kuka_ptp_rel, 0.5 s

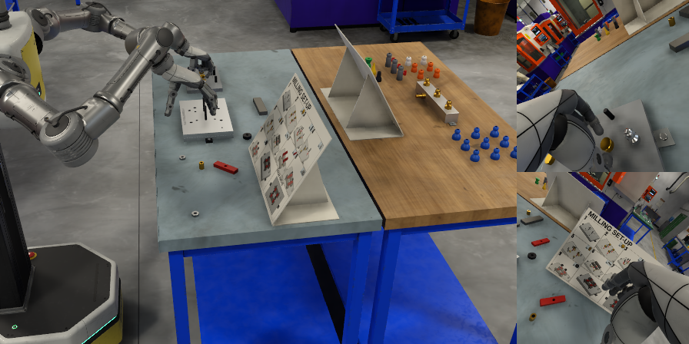R joints 56 74 -25 111 -109 90 -138, 580 -300 261, 0 0 -100, 100 0 0, 104, tips 9 -10 133, 25 112 135, 7 113 135, -11 113 131. L joints 40 71 -53 110 35 -67 76, 668 419 31, 4 2 -100, -94 -34 -5, 16, tips 16 -28 122, 17 -74 124, 7 -47 80, -11 -43 71. Torso joints 705. Base. Camera 514 -1835 1035, 14 83 -54, 99 -17 0

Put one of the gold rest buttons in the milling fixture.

L: PTP_REL {A1 -0.66, A2 -0.77, A3 -0.25, A4 -0.96, A5 -1.02, A6 0.76, A7 0.09}
L: GRIP(16.2)
